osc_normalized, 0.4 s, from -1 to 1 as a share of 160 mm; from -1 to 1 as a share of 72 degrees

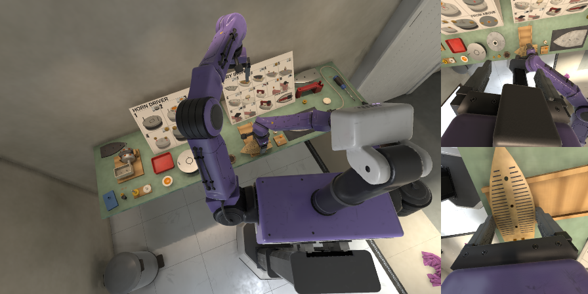R 466 82 28, 0 -1 -100, 95 31 0, 85. L 550 205 468, 0 0 -100, 0 -100 0, 94. Base. Camera -46 222 1108, 43 6 -90, -4 -100 -9

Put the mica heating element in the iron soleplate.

[0.001, 0.000, 0.143, 0.000, 0.000, 0.000, -0.59, 0.000, 0.000, 0.000, 0.000, 0.000, 0.000, -1.00, 0.000, 0.000, 0.000]
